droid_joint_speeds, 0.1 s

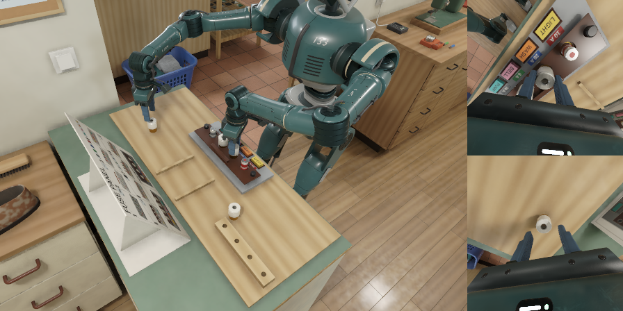R joints 80 38 -82 68 -98 88 -107, 571 -275 99, 0 0 -100, 69 72 0, 51. L joints 91 20 -104 102 -91 77 -157, 408 32 85, 0 0 -100, 85 52 0, 35. Torso joints 438. Base. Camera 910 639 873, -44 -53 -73, -80 59 5

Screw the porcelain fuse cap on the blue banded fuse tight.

[0.00, 0.00, 0.00, 0.00, 0.00, 0.00, 0.00, 0.54, 0.00, 0.00, 0.00, 0.00, 0.00, 0.00, -0.02, 0.54, 0.000, 0.000, 0.000, 0.00]
